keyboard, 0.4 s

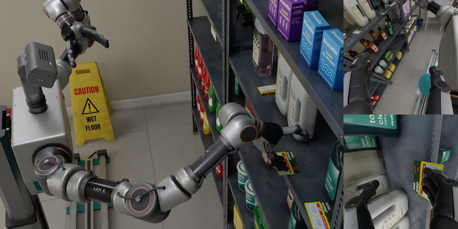R 305 948 1050, 78 62 8, -61 79 -6, 98, tips 0 -59 145, 23 57 147, 0 57 146, -23 57 146. L -370 869 1569, 58 56 -59, -80 28 -52, 126, tips 0 76 145, 23 -74 147, 0 -74 147, -23 -74 147. Base. Camera 2306, -4 60 80, 100 6 0

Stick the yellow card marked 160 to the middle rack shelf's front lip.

R> a8 r11 s2 q3 l1 z2 index 0 1 0 middle 0 0 2 ring 0 -2 1
